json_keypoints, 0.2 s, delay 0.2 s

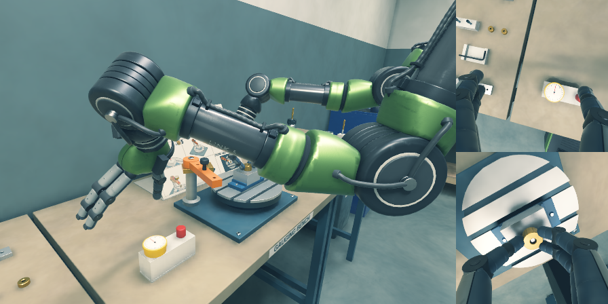R 610 115 133, -6 -17 -98, -23 -96 18, 17, tips 0 -18 144, 12 16 146, -12 16 146. L 510 535 181, 37 22 -90, 26 -96 -13, 126, tips 0 75 145, 12 -74 147, -12 -74 147. Base. Camera 72 688 427, 70 -64 -31, -66 -75 3
{"right": {"points": [616.2, 136.0, 251.4, 613.9, 133.1, 130.1, 605.3, 97.7, 136.8], "thumb": [0.0, -18.1, 143.8], "index": [11.5, 15.7, 145.6], "middle": [-11.5, 16.3, 145.9]}, "left": {"points": [466.5, 508.4, 289.0, 529.4, 465.5, 171.0, 491.4, 605.2, 190.3], "thumb": [0.0, 75.2, 145.4], "index": [11.5, -74.1, 146.5], "middle": [-11.5, -74.1, 146.5]}, "base": [0.0, 0.0, 0.000]}

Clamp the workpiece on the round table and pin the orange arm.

{"right": {"points": [626.0, 129.0, 252.5, 619.1, 122.1, 132.4, 603.8, 106.5, 136.2], "thumb": [0.0, 1.4, 135.5], "index": [11.5, 2.0, 140.5], "middle": [-11.5, 0.8, 139.8]}, "left": {"points": [466.3, 508.1, 289.2, 529.2, 465.2, 171.1, 491.2, 605.0, 190.6]}, "base": [-0.2, 0.0, 0.000]}
